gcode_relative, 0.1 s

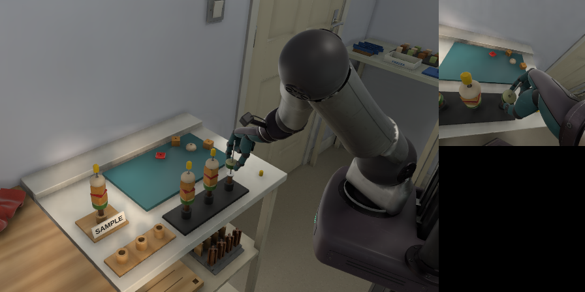R 415 -72 108, 21 23 -95, 75 -66 0, 20, tips 14 22 124, 15 70 125, 6 45 66, -10 42 58, -21 41 53. Camera 158 738 710, 29 -78 -55, -91 -40 9

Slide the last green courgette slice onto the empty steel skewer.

G91 G1 X-0.4 Y-0.5 Z-6.5 A0.0 B0.0 C0.0 S4.7
M100 (thumb) -0.1 -0.9 0.0
M100 (index) -1.0 1.0 0.1
